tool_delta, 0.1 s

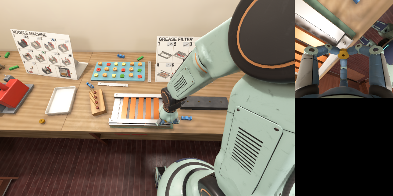R 100 626 253, 1 100 -1, 10 -1 -99, 21, tips 0 -20 132, 17 8 131, -16 9 131. Base. Head 0 57. Camera 696, 0 84 54, 100 0 0

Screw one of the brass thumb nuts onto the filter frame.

R499500501501499499485t500507496i492494495m507494495 B500500500
